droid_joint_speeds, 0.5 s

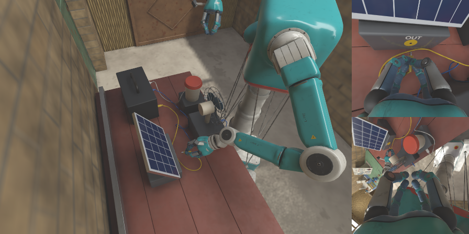R joints 95 39 -68 118 -80 59 59, 312 49 388, -5 54 -84, -77 -56 -31, 13, tips 0 -14 123, 13 0 123, 0 13 123, -14 0 123. L joints -40 58 -11 125 -14 -38 -130, 268 484 66, 72 21 -66, 69 -25 68, 2, tips 0 3 120, 6 0 123, 0 -13 121, -13 0 121. Torso joints 554. Base. Camera 189 866 848, 20 -56 -80, -95 -32 -1

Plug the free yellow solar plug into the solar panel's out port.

[0.00, 0.00, 0.00, 0.00, 0.00, 0.00, 0.00, 0.90, 0.000, 0.000, 0.000, 0.000, 0.000, 0.000, 0.000, 0.000, 0.000, 0.000, 0.000, 0.000, 0.17, 0.00, -0.08, 0.06, 0.26, -0.31, 0.02, 1.00, 0.000, 0.002, 0.002, 0.002, 0.000, 0.004, 0.000, -0.002, 0.002, -0.002, 0.000, 0.002, 0.000, 0.000, 0.000, 0.000]
